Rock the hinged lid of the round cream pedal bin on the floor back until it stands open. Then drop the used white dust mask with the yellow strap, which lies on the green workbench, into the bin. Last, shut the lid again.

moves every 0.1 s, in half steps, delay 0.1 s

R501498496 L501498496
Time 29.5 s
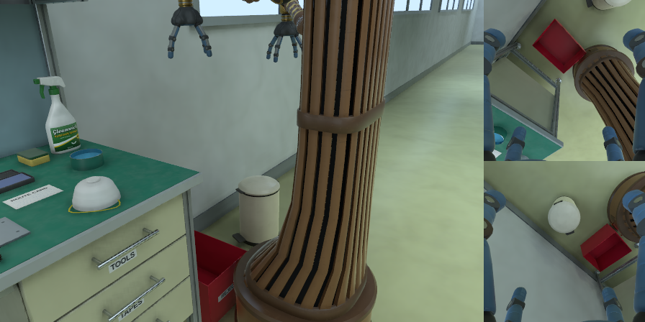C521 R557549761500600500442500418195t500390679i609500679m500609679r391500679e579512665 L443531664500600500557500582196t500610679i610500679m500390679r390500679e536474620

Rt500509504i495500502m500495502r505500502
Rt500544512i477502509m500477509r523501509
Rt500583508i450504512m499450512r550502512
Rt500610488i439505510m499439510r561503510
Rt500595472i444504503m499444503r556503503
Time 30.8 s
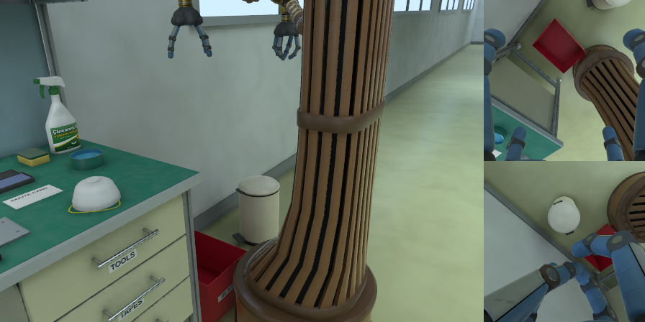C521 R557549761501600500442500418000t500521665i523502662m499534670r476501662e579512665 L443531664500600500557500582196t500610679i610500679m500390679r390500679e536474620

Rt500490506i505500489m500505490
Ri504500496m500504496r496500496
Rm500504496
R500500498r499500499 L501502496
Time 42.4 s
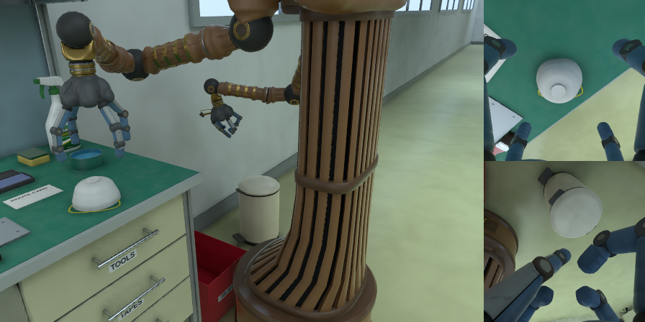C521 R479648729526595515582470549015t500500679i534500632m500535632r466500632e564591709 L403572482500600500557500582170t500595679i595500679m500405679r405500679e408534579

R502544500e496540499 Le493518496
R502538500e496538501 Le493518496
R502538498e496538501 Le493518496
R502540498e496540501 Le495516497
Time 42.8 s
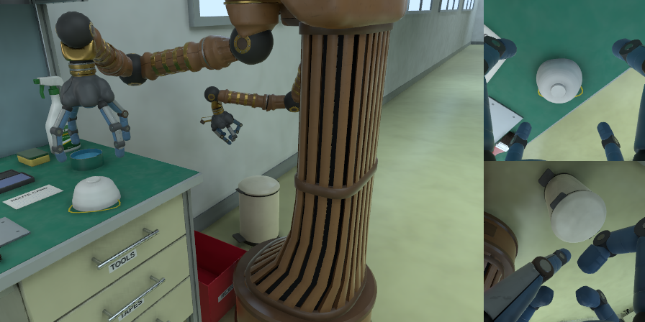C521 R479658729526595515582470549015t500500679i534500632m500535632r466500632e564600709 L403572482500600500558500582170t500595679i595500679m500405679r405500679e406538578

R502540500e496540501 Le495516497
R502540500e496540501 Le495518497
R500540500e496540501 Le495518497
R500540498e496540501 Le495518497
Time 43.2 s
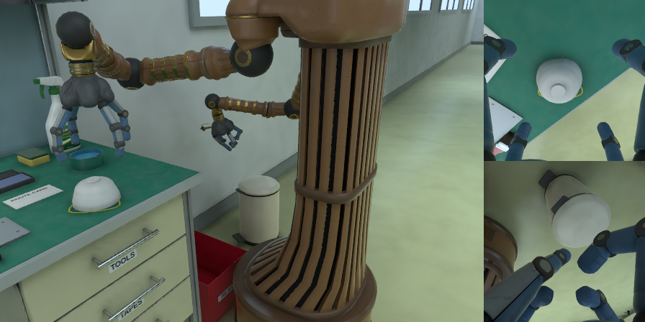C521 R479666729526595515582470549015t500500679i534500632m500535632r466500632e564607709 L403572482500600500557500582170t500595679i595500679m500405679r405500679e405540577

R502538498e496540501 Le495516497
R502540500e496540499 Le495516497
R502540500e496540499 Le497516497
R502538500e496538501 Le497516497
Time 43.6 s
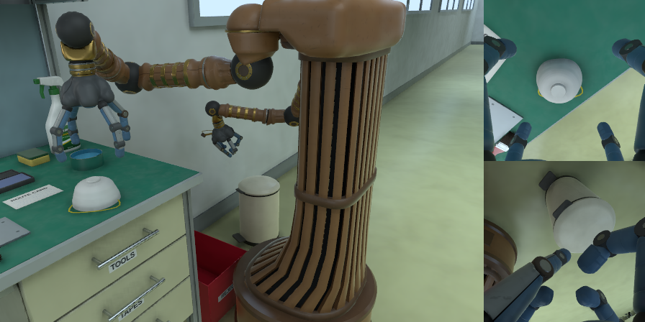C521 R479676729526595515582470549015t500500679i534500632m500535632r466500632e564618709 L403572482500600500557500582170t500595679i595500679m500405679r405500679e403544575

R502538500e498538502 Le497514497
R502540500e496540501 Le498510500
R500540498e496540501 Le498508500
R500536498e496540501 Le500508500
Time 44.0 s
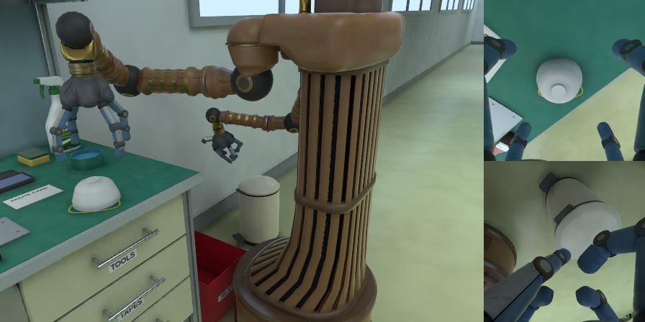C521 R479684729526595515582470549015t500500679i534500632m500535632r466500632e564625709 L403572482500600500557500582170t500595679i595500679m500405679r405500679e403546575

R502534500e498538502 Le500506500
R502534500e498538502 Le502506500
R502532500e497536503 Le502508500
R500530500e495534503 Le502508500
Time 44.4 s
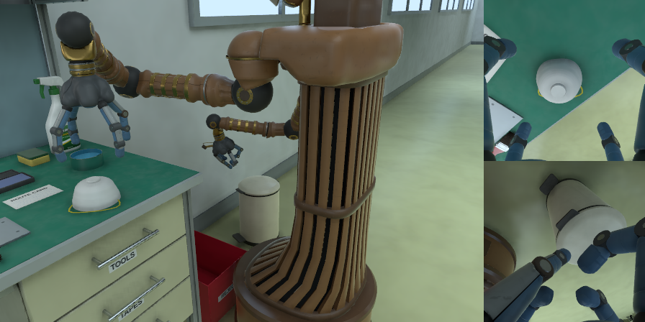C521 R479693729526595515582470549015t500500679i534500632m500535632r466500632e564636709 L403572482500600500557500582170t500595679i595500679m500405679r405500679e402547574

R500528500e496532501 Le502506502
R502528498e498528500 Le503504503
R502526498e498524500 Le503506503
R500524500e496522501 Le503506503
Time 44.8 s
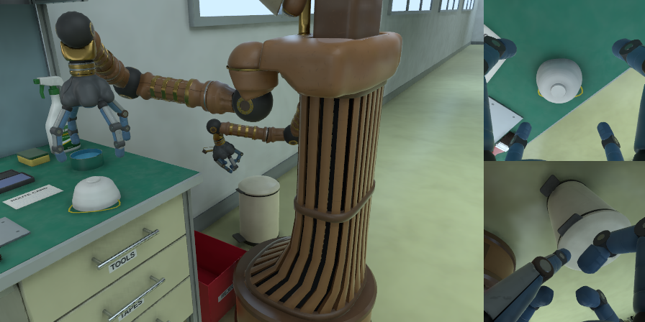C521 R479698729526595515582470549015t500500679i534500632m500535632r466500632e564641710 L403572482500600500557500582170t500595679i595500679m500405679r405500679e403547574

R500522500e496522501 Le503506503
R502518500e498520500 L502502500e503506503
R502516500e498516500 Le503504503
R502514500e498514502 Le502504502
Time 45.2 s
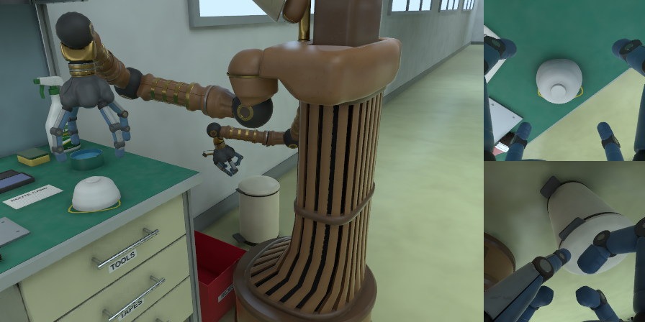C521 R479703729526595515582470549015t500500679i534500632m500535632r466500632e564646710 L403572482501600500557499582170t500595679i595500679m500405679r405500679e403548574

R500512500e498512502
R500510498e496510499
R502506498e498506500
R502504500e498504500
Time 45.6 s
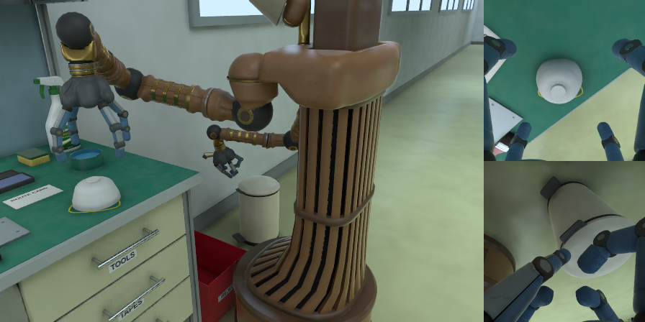C521 R479706729526595515582470549015t500500679i534500632m500535632r466500632e563649710 L403572482501600500557500582170t500595679i595500679m500405679r405500679e404548574

hold
hold
hold
R503520503502500498500 L499516485t500494500i495500500m500505500r505500500e503490503
R507544506 L493534468e506474501
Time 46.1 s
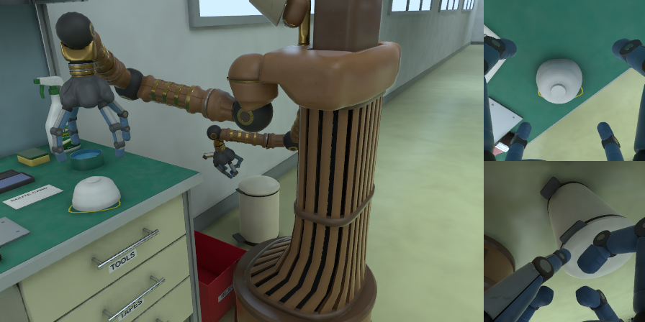C521 R479706729526595516582470549015t500500679i534500632m500535632r466500632e563650709 L403573481501600500557500582170t500595679i595500679m500405679r405500679e404547573

R508566508503500497500 L491548457i495500500m500505500r505500500e507464497
R509580514503500497500 L492558455i495500500m500505500r505500500e508460493
R509584514503500497500 L493562466500500502500e507470497
R508578510502500498500 L497560479t500499500e500502502
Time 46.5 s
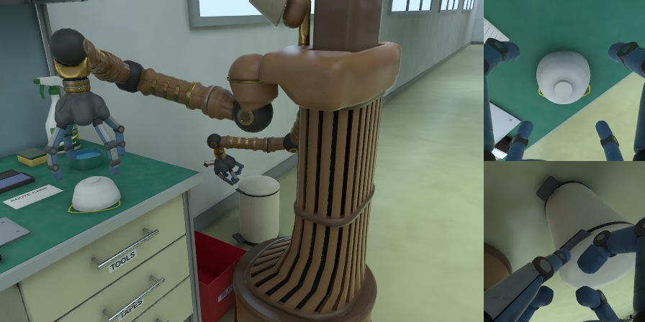C521 R480720731529594517581466548015t500500679i534500632m500535632r466500632e563651707 L401583473501600501557499582159t500589679i589500679m500411679r411500679e405540572

R507568506 L500558490t500502499e495528505
R509556504502500500500 L503558497t500497500i492500501m500508501r508500501e495538513
R515540507 L504548501t500499500i500500501m500500501r500500501e497530512
R520526513 L504538501t500498500i501500500m500499500r499500500
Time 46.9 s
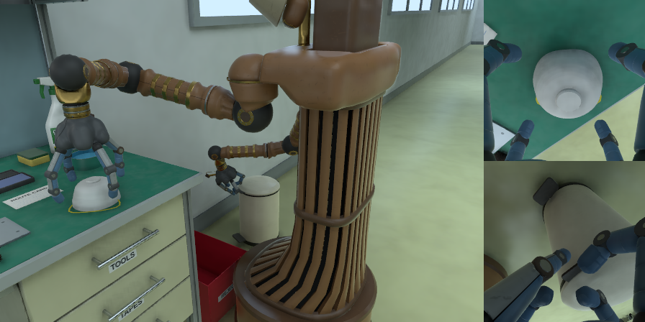C521 R482735733531593518580464548015t500500679i534500632m500535632r466500632e562654704 L400596471500600501558499582155t500589679i586500679m500414679r414500679e404543571

R526512514 L504520499
R528504512
R517500508 L502498500
hold
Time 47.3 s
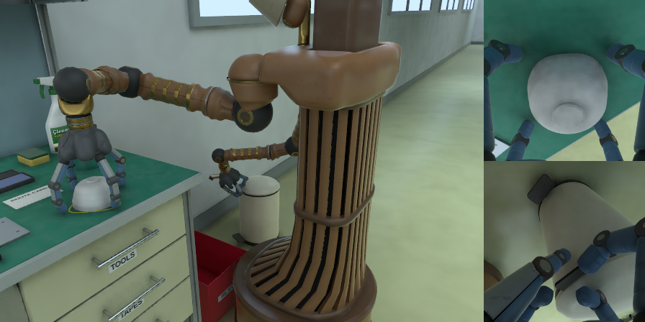C521 R487739736530593518580464548015t500500679i534500632m500535632r466500632e566655703 L401602470500600501558499582154t500587679i586500679m500414679r414500679e403546572

hold
hold
L502498498
hold
R504490501 Lt500494500i494500500m500505500r505500500
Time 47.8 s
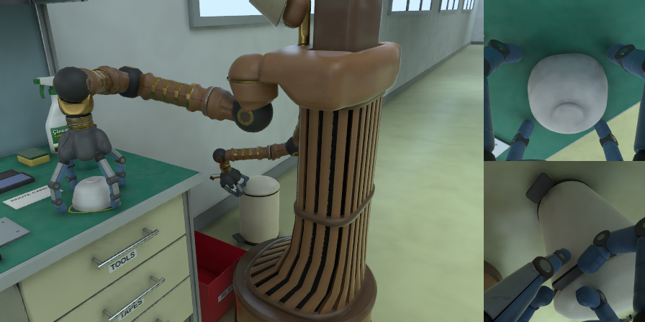C521 R487739736530593518580464548015t500500679i534500632m500535632r466500632e567655703 L401602470500600501558499582154t500587679i587500679m500413679r413500679e403546572

R505472503 Lt500489500i489500500m500511500r511500500
R507456506500500502500e511490515 Lt500488500i488500500m500512500r512500500
R509448506e515488518 Li488500500m500512500r512500500
R512438509497500505500e522490513 Lt500496500i488500500m500512500r512500500
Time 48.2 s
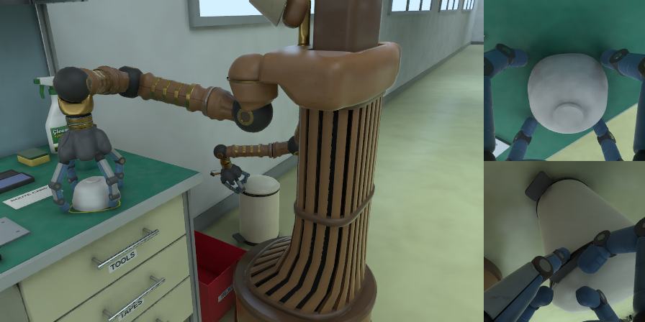C521 R488731737529594518581466548018t500498680i534500632m500535632r466500632e570654706 L401602470500600501557499582131t500575679i575500679m500425679r425500679e403546572

R519426515493500511500e536492512 Lt500497500i488500500m500512500r512500500
R529416519488502516500t500503498e553494510 Lt500495500i488500500m500512500r512500500
R538408521483502523500e569498503 Lt500491500i488500500m500512500r512500500
R546404525481500529500t500504497e577498495 Lt500488500i488500500m500512500r512500500
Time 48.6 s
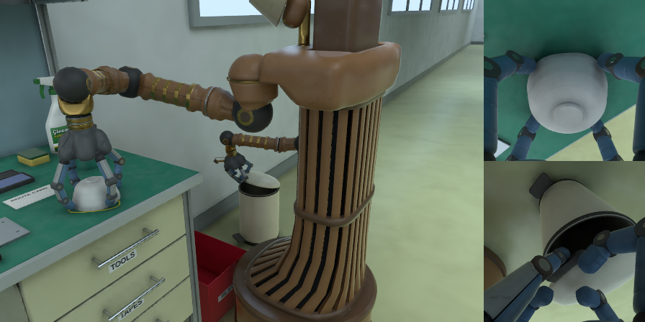C521 R492716739519597512584477549017t500498680i534500632m500535632r466500632e578653707 L401602470500600501558499582115t500571679i563500679m500437679r437500679e403546572

R551406528481500531500e583486504 Lt500488500i501500500m500512500r499500500
R557410531479500530500t500504498e595460525 Lt500499500i498500499m500503500r502500499
R562414534479500530500t500504498e607438536 Lt500496499i491501498m500507498r509501498
R565420537479500532500e604444521 Lt500491498i482501496m500514496r517501496
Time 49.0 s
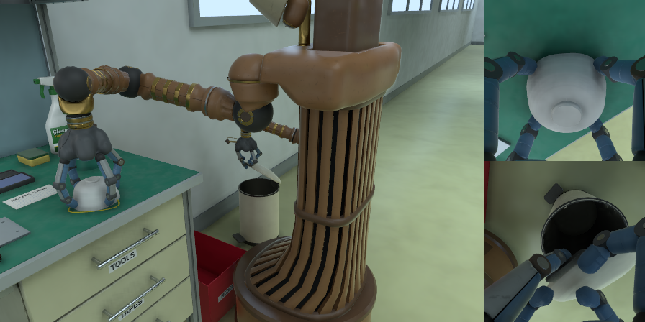C521 R503696745496600499586504551015t500500678i534500632m500535632r466500632e597649708 L401601471500600501557499582104t500566679i562500679m500443680r437499679e404546572

R570428542479500532500t500502499e585470494 Lt500486497i478500495m500519494r522500495
R572434547479502532500e564490479 Lm500518495
R573438549479502532500e552496477 Lt500487498i481500496r519500496
R577446550479500532500t500500501e544496479 L502488500
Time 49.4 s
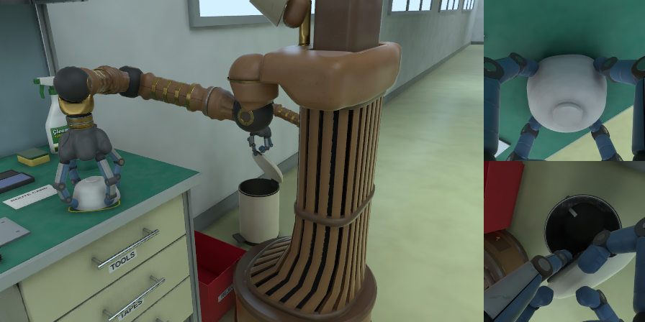C521 R517680754473595485582531548013t500502678i534500632m500535632r466500632e617642708 L401602471500600501557499582101t500565678i559500678m500445678r441500678e403546572

R582456553479500532500e537494482 L502468502
R583466551481500531500e532492487 L501444504
R581476549484500525500t500500499e526490494 L502424502
R572484543490500518500t500499500e518486500 L505422515e521440515
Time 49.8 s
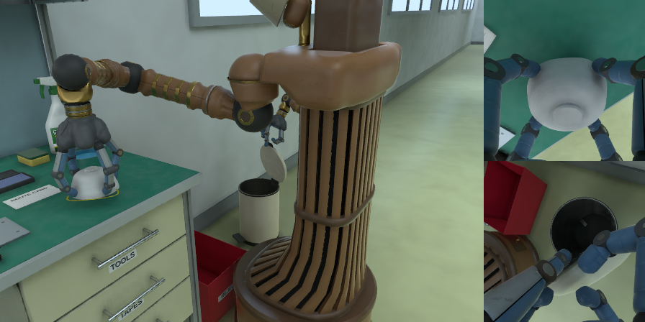C521 R536670766450581471570558541014t500501679i534500632m500535632r466500632e627640703 L401590471500600500558500582097t500563678i556500678m500447678r443500678e405540572

R560492534494500509500t500503497e515484505 L507432541500498498500e538430543
R550498525t500499500 L509450570e544458571
R538500521500500500500 L510474594e546496590
R518492510 L511490607
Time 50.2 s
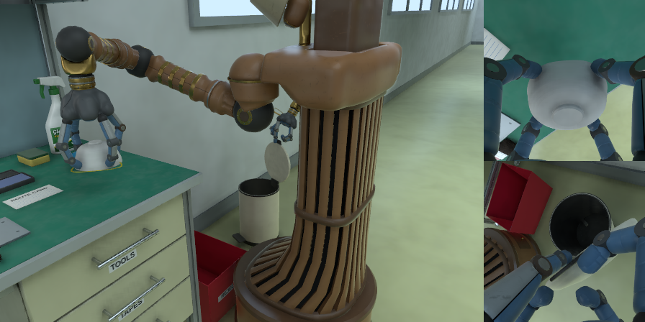C521 R546669772446578468567562540014t500502677i534500632m500535632r466500632e630638704 L402579483500600500557500582094t500561678i555501678m500448678r445500678e411531581

R497480497 L514498610
R488466491 L517502608
R490452490 L516504610i488498497m500512497r512500497e567528597
R495450493 L516504610e585506597
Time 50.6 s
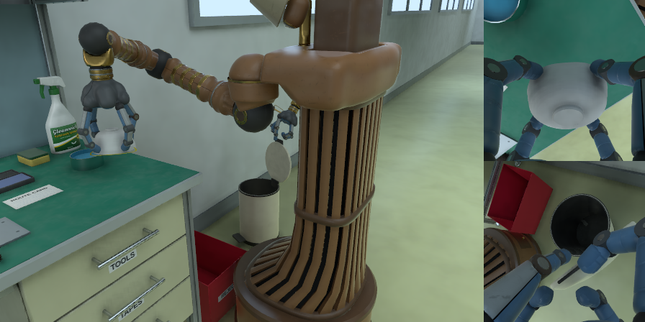C521 R545663772447578469568562540015t500500678i534500632m500535632r466500632e631635706 L406579511500600499557500582091t500560678i553501678m500450677r447500678e427537608

R499460496 L515504606e607468589
R501476496 L512506601e613464581
R501488496 L510504601e601492570
L510504603e606494565
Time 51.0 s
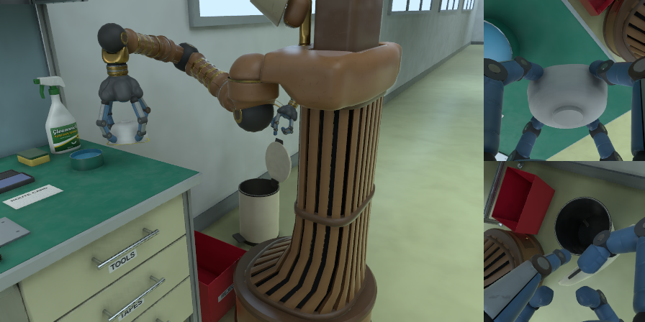C521 R545658771447578469568562540015t500500678i534500632m500535632r466500632e632633707 L409580532500600500557500582088t500559678i552500678m500451677r448500677e445532622

L513504607r510500498e608502559
L514502610e611500551
L511502609e612494541
R500496498 L509500607e598510536
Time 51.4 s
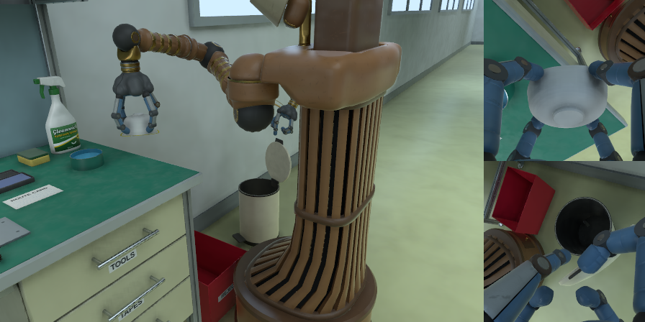C521 R545658771447578468568562540015t500500678i534500632m500535632r466500632e632633707 L411580557501600500557500582086t500558678i551500677m500452677r448500677e469533636

L510500605e594508527
L509500598e592494518
L509500588e575502515
L508502574i491499498e553514512
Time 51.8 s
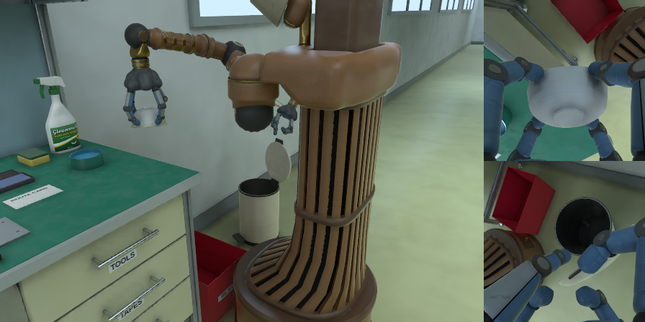C521 R545657771447578468568562540015t500500678i534500632m500535632r466500632e632633707 L413580580501600499557500582085t500557678i551500677m500453677r449500677e490533642

L508506555m501508498e547508508
L505504532e534494502
L502500511e516492500
Lm501507498
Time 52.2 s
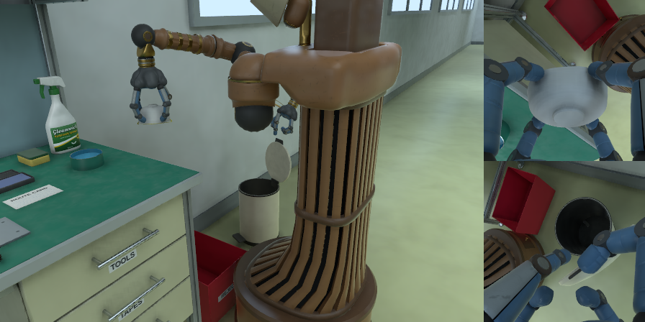C521 R545657771446578468568562540015t500500678i534500632m500535632r466500632e632633707 L415581591501600500557500582083t500557678i550500677m500454677r449500677e500533643

L501500496r508499498
hold
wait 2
L499500496m502507498
hold
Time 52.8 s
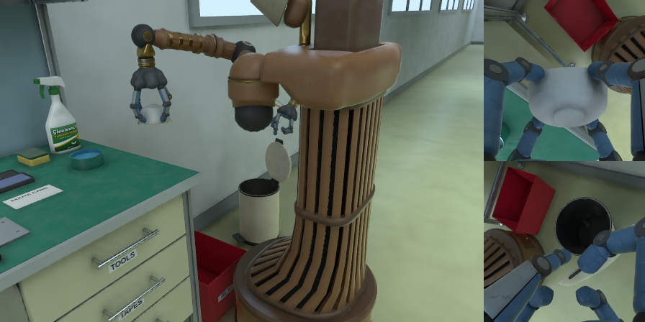C521 R545657771446578468568562540015t500500678i534500632m500535632r466500632e632633707 L415581591501600500557499582083t500556677i550500677m500454677r450500677e500533643

Lt500496499
hold
hold
L506512511
L511528531502500500500
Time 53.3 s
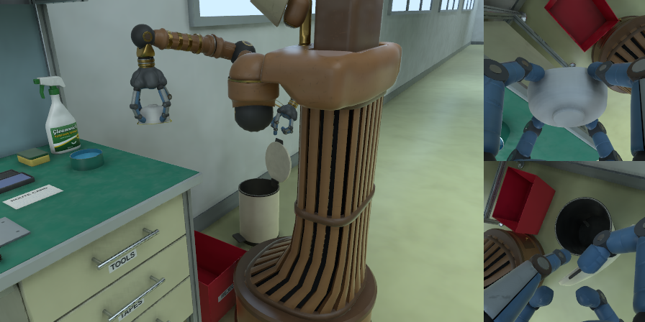C521 R545657771446578468568562540015t500500678i534500632m500535632r466500632e632633707 L415583592501600500557499582083t500556677i550500677m500454677r451500677e501534643

L519542551504500499500e543522508
L525550563504500499500e564498500
L529558572504500499500e568502499
L532562577507500497500e560528505
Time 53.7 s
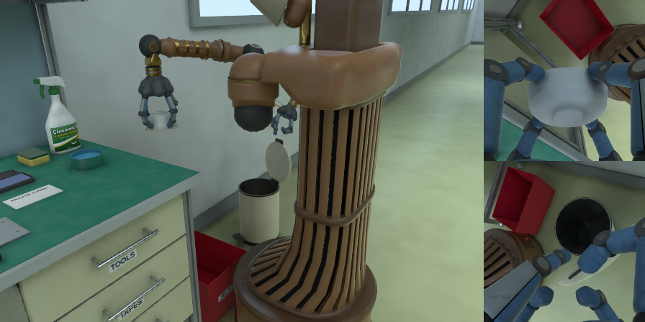C521 R545657771447578468568562540015t500500678i534500632m500535632r466500632e632633707 L419592604502600503557497582082t500556677i550500677m500454677r451500677e509536644

R498498498 L526566577507502497500e550540507
L520566576506502499500e544542506
L520570576506500499500r506500499e540546505
L522572577507500497500e536544504
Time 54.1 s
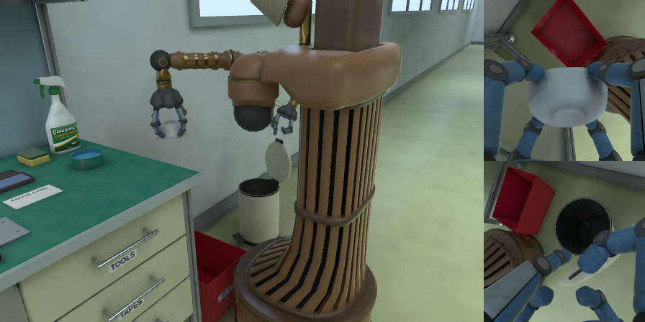C521 R545657771447578468568562540015t500500678i534500632m500535632r466500632e631633707 L424607622503600506557493582082t500556677i550500677m500454677r451500677e520543645

L526568576509500498500e539538500
L529562574508500500500e537538498
L527564574506500499500e535534498
L523568573507500497500
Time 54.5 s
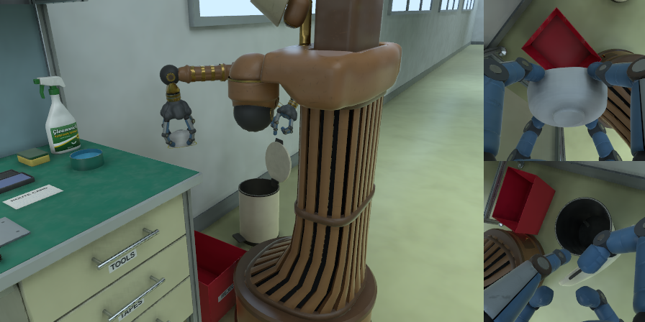C521 R545657771446578468568562540015t500500678i534500632m500535632r466500632e631633707 L430622639505599510557489582082t500556677i550500677m500454677r451500677e529552645

L524568575509500498500
L526568576508500500500
L524566575506500499500
L522568575506500499500
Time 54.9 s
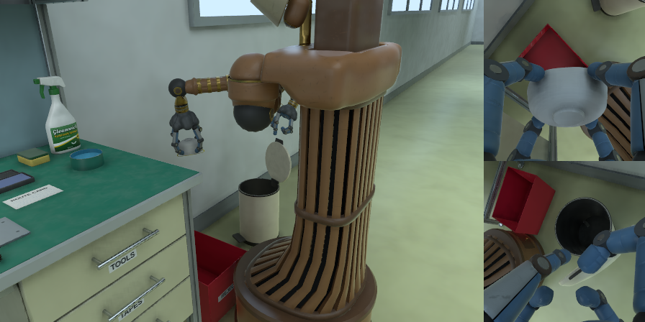C521 R545657771447578468568562540015t500500678i534500632m500535632r466500632e631633707 L436638656507599513556485581082t500556677i550500677m500454677r451500677e534560645

Re498500502 L524570577509500498500e513550497
L526570577509500498500e511550496
L526568577508500500500e505540497
L526566577508500500500t500496499e505532497
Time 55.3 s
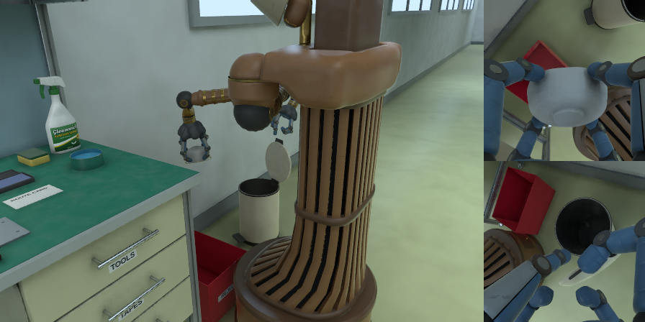C521 R545657771447578468568562540015t500500678i534500632m500535632r466500632e631633707 L442656676509598518556481581082t500556677i550500677m500454677r451500677e537572644

L528564578506500499500e500530498
L532562579506500499500
L536562578508500500500r506501498
L538560578508502500500
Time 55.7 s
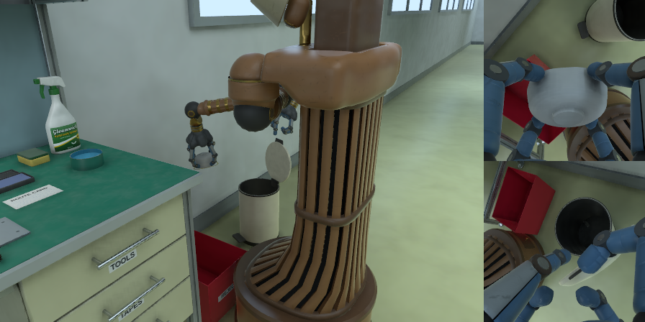C521 R545657771446578468568562540015t500500678i534500632m500535632r466500632e631633707 L448668692510597520555478580082t500555677i550500677m500454677r451500677e538577644

L543556573e503530495
L550554571506500501500e508528493
L556550572508500502500e512526492
L560548571e510528492
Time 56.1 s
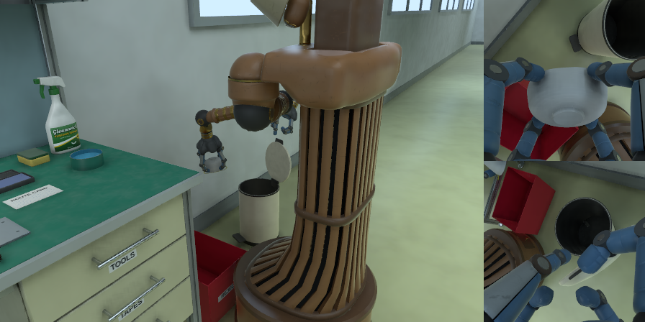C521 R545657771447578468568562540015t500500678i534500632m500535632r466500632e631633707 L459682709510597523556475579082t500555677i550500677m500454677r451500677e539584643

L568546572506500501500m502506498r506500499e510526492
L572546571506500501500
L572540565506500501500
L569536558505500503500
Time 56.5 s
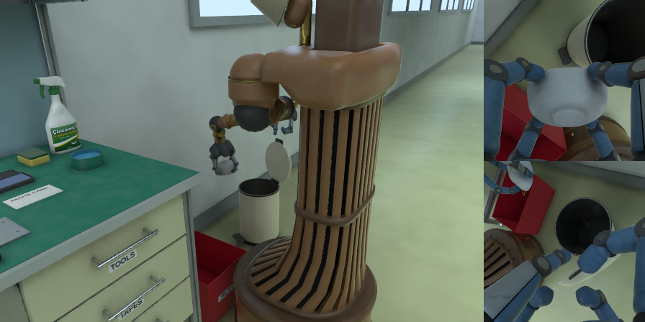C521 R545657771447578468568562540015t500500678i534500632m500535632r466500632e631634707 L474692725510596526556473579082t500555677i550500677m500454677r451500677e541590641

L571538559507500504500
L577540560509500504500e504528493
L580542557511500505500e509528488
L580540553515500505500e514534485
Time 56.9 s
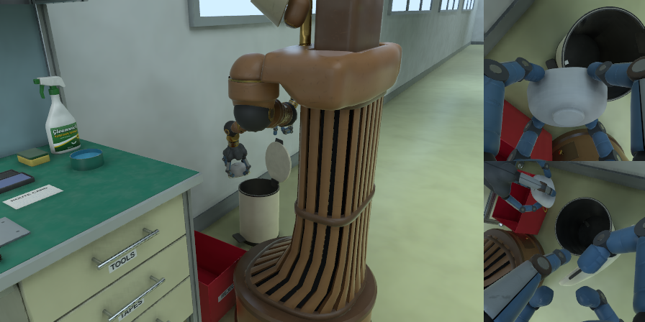C521 R545657771447578468568562540015t500500678i534500632m500535632r466500632e631634707 L490701738507595529556472578082t500555677i550500677m500454677r451500677e543596639

L580544545517500506500e518538482
L579546542519500506500e517540479
L576548537517498506500
L564544533514498503500
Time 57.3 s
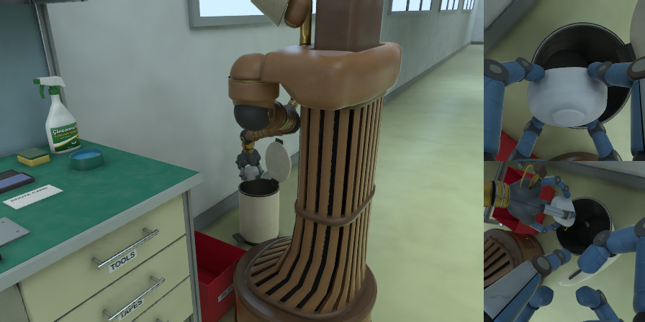C521 R545657771446578468568562540015t500500678i534500632m500535632r466500632e631633707 L510713750503591541557465575082t500555677i550500677m500454677r451500677e547605634

L546538523
L528528514
L513512507504502501500
L502502500
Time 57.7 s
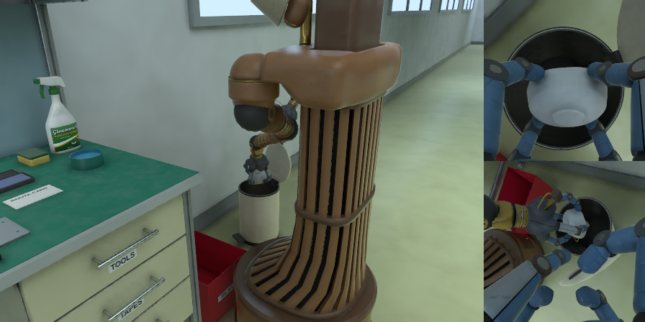C521 R545657771447578468568562540015t500500678i534500632m500535632r466500632e631633707 L517720754502590543557463574082t500555677i550500677m500454677r451500677e544610633

hold
hold
hold
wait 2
L498494500
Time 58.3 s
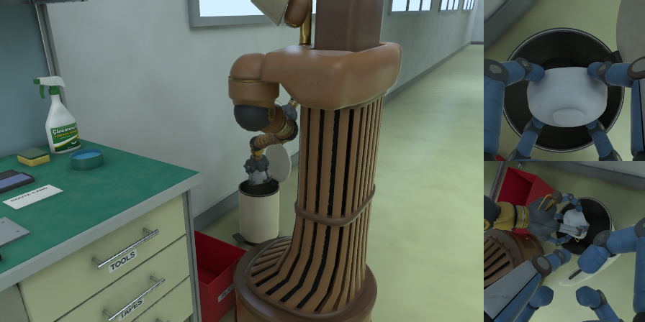C521 R545657771446578468568562540015t500500678i534500632m500535632r466500632e631633707 L517720754502590544557463573082t500555677i550500677m500454677r451500677e544611633

hold
Lr505500498
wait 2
L501496496t500498499i496499499m501503499r503500499
L501494496t500501500i499500500m500500501r500500501
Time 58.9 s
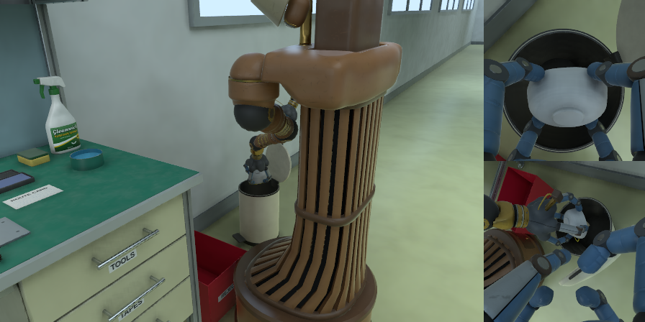C521 R545657771446578468568562540015t500500678i534500632m500535632r466500632e631633707 L517720754502590544557463573081t500555677i550500677m500454677r451500677e544611633

L500492498i501500500m500499500r499500500
L500492498t500502500i502500500m500498500r498500500
L501492496t500502500i502500500m500498499r498500500
L499492496t500503500i503500500m500497500r497500500
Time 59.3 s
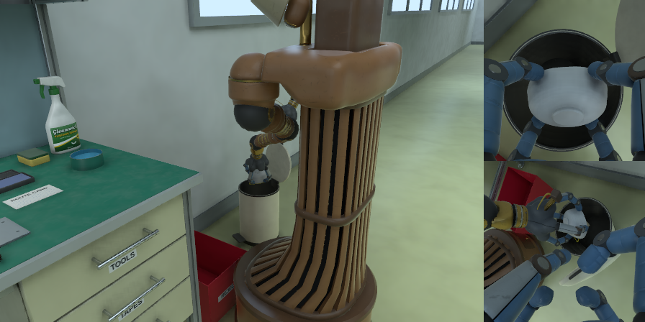C521 R545657771446578468568562540015t500500678i534500632m500535632r466500632e631633707 L517719754502590544557463573085t500557677i552500677m500452677r449499677e545610633

L498492498t500509501i511500501m500486501r487500501
L498492500t500515501i517500501m500479502r481501501
Lt500520501i521500501m500476501r476501501
Lt500520501i521500501m500477501r479500501
